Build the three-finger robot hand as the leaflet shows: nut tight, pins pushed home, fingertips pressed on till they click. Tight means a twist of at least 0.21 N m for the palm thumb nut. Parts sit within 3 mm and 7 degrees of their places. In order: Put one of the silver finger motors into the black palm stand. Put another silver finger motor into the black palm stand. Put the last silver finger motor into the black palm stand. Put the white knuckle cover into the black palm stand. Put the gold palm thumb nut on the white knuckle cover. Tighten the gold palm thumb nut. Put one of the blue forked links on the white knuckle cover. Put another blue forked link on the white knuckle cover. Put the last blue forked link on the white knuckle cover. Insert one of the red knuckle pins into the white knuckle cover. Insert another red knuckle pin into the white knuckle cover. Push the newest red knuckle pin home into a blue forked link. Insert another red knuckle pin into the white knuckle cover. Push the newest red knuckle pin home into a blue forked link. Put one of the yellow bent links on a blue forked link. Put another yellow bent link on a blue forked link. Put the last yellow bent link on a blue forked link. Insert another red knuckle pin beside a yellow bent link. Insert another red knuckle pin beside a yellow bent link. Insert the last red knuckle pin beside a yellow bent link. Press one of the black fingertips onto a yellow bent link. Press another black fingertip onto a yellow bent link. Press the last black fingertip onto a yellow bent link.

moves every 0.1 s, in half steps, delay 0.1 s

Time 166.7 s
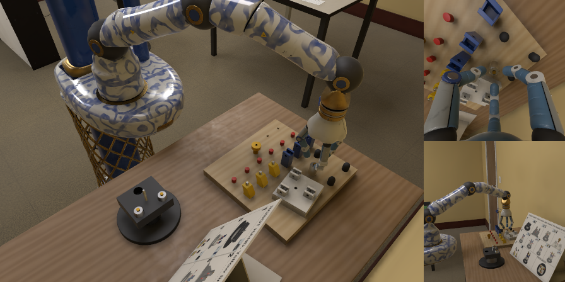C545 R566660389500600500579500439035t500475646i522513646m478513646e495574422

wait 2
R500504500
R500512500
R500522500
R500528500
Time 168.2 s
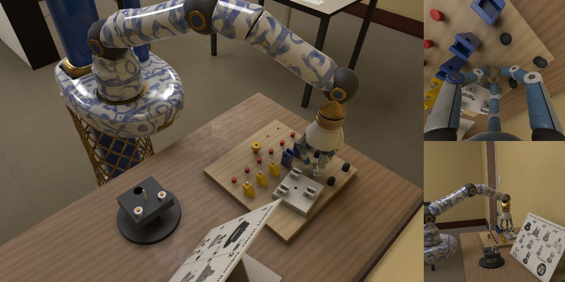C545 R566666389500600500579500439023t500481646i518510646m483510647e496576421

Rt500511494i486492492m515491491
Rt500514494i483491491m517490490
R500494500i484491491
R500488500
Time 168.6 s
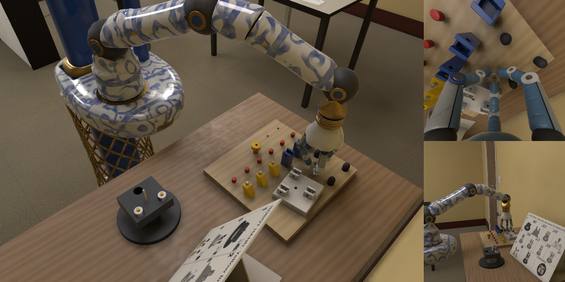C545 R566666389500600500579500439017t500484645i515508645m486508645e496576421

R498478501t500509496i488493494m512493493
R498470501
R499474498
R499482498
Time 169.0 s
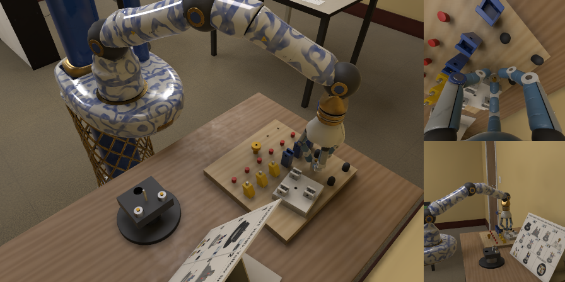C545 R566662389500600500579500439017t500484645i515508645m486508645e496574422

R500492500
hold
hold
hold
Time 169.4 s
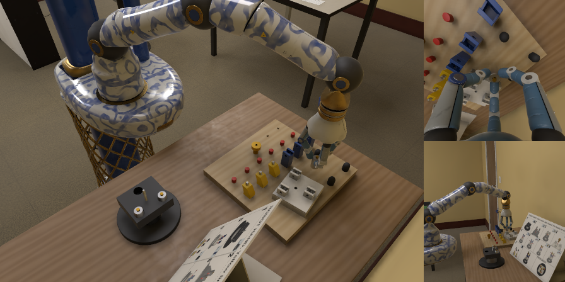C545 R566660389500600500579500439017t500484645i515508645m486508645e495574422

R500492500
R497484499
R483472497
R463462494
R433458486t500510495i487493493m513493493
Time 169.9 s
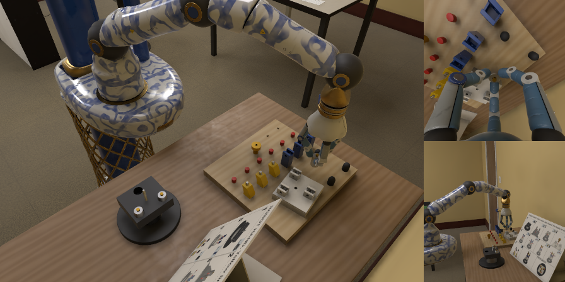C545 R565657389500600500579500439017t500484645i515508645m486508645e494571422

R403460479501500502500
R384464477t500512494i485492491m515491491
R377468477t500513493i483491490m517490490
R374474476t500514493i482490489m518490489
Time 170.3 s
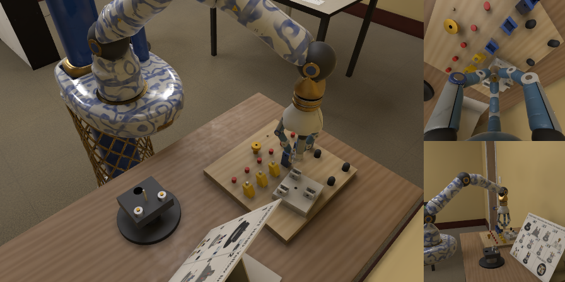C545 R546649385501600500579499439017t500484645i515508645m486508645e481554422

R373478474
R373482474502500504500
R371484475
R371486475
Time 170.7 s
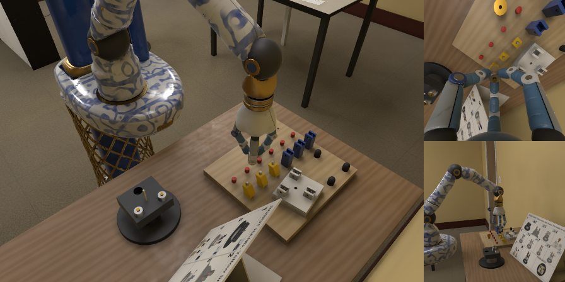C545 R520644379500600500579500439016t500484645i514508645m486508645e464541424

R371488475
R371490475500500504500
R373492474
R373496474
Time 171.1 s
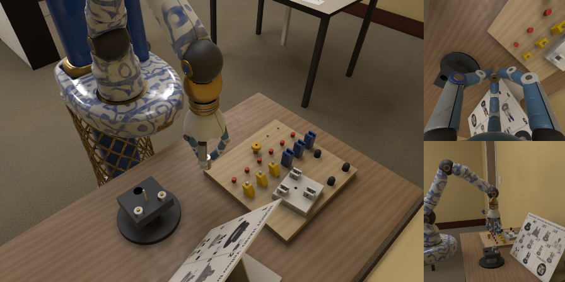C545 R492641373500600500579500439016t500484645i514508645m486508645e450534427

R371500475
R376506475
R388516477
R426530486
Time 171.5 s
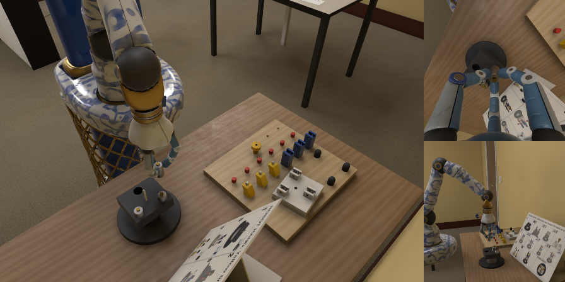C545 R465641368499600499579500439016t500484645i514508645m486508645e440531429

R463540494
R487534497
R497520499
R500508500t500511495i485492492m515491492
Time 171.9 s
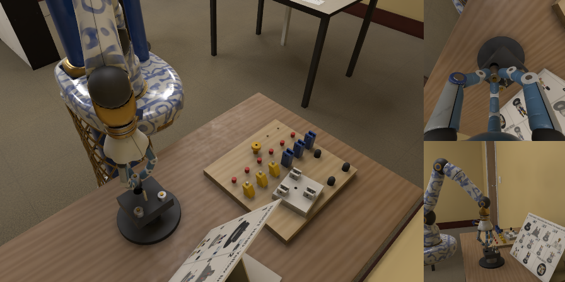C545 R454649366499600500579501439016t500484645i514508645m486508645e439532425

R500502500t500508496i488494494m512493494
hold
Rt500509496
hold
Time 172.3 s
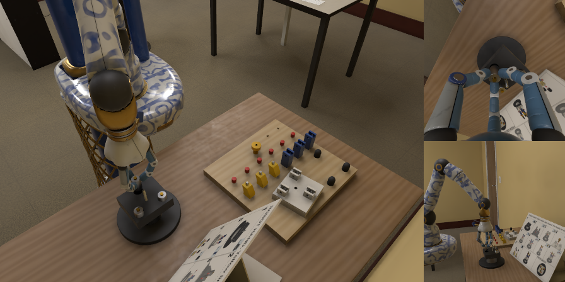C545 R454650366498600500579501439017t500484645i514508645m486508645e439533424

hold
R500500500
R499504498
R499506498
R499508498499500498500
R498508501
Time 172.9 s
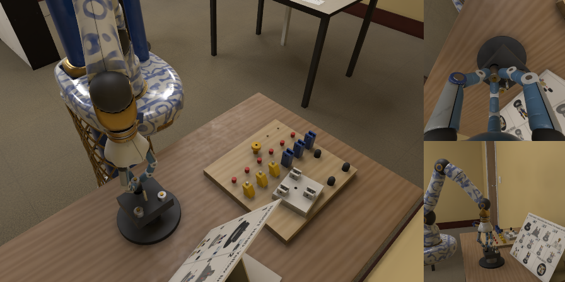C545 R454651365498600500579501439017t500484645i514508645m486508645e439533424

R498508501
R500508500
R500508500
R498510501
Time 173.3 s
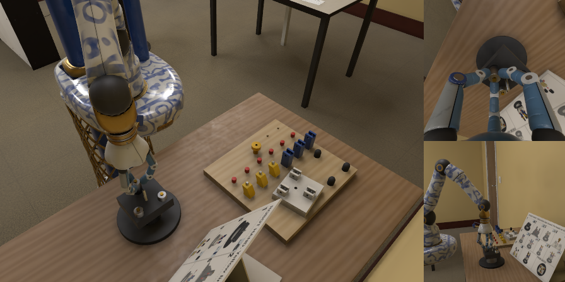C545 R454653365499600499579500439017t500484645i514508645m486508645e439534423

R498510501
R500508500
R500508500
R500510500
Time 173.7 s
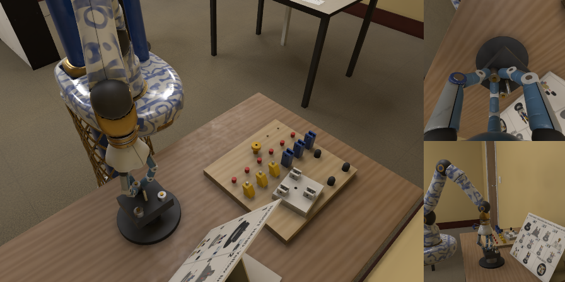C545 R454655365499600499579500439017t500484645i514508645m486508645e440534421

R500508500
R500506500t500505498i494497497m506497497
Rt500501500i499500500m501500500
Rt500499500i501500500m499500500
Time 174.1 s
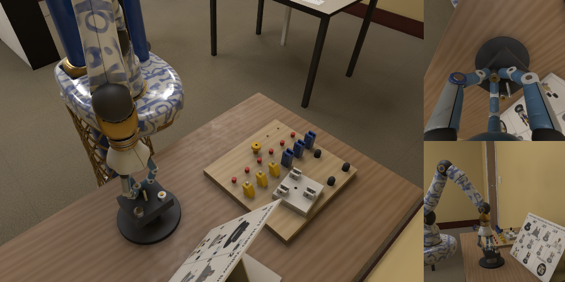C545 R454657365499600499579500439017t500484645i514508645m486508645e440535420

Rt500498500i501501500m499501500
Rt500498500i502501500m498501500
Rt500498500
Ri502501500
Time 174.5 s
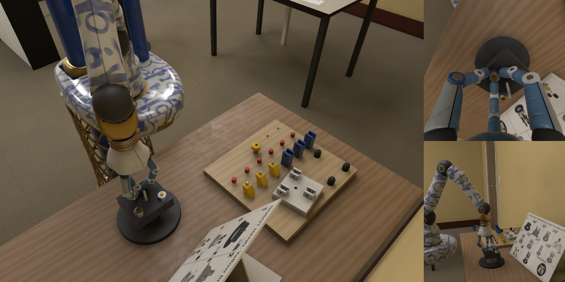C545 R454657365499600499579500439021t500482646i516510645m484509646e440535420

Rt500498500i501500500m499501500
Rt500498500i502501500m498501500
Rt500497500m498501500
Ri502501501
Rt500498501m498501501
Ri501501501
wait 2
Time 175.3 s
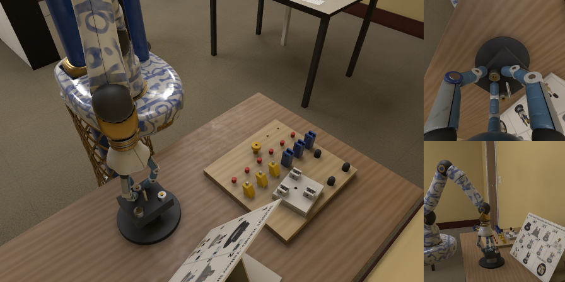C545 R454657365499600499579500439030t500477647i520512647m480512647e440535420

R500494500
R500484500t500498500i502501500m498501500
R503468501t500492500i507504500m493504500
R510452502500498500500t500487500i512507500m488507500
R539440503499488503500t500483500i515509500m485509500
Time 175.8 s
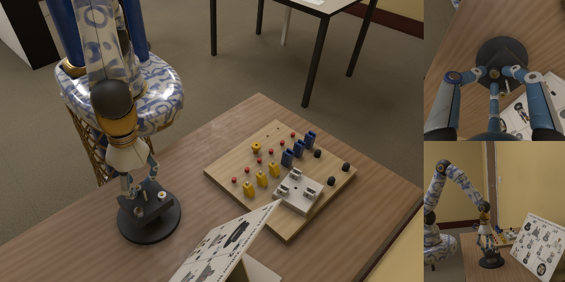C545 R454653365499600499579500439035t500474647i522513647m478513647e439534422

R572436505498478505500t500482500i516509500m484509500
R599446506499470507500t500482500i517509500m483509500
R614458506500464509500t500482500i517510500m483510500
R622472506500462509500t500482500i517510500m483510500
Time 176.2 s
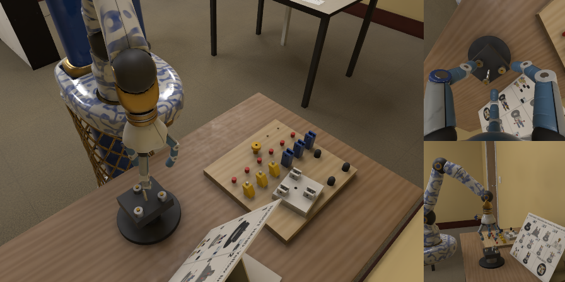C545 R468640366496600497587502451075t500453647i539523647m461523647e441531429

R626482506500462509500t500484499i515509499m485509499
R624490507502462508500
R626494506502462508500
R626500506502462508500t500498500i502501500
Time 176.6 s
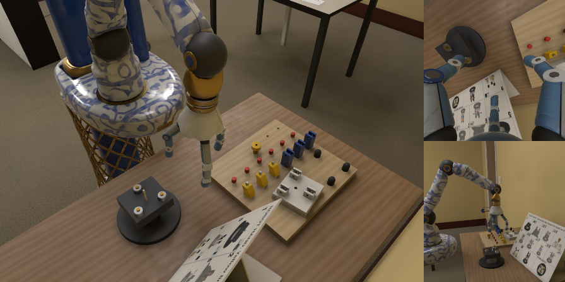C545 R494636368489599496597509478116t500434647i557533647m443533647e452536425

R627506508502462508500
R625512509502462508500
R623518508502462508500
R622528506503464510500
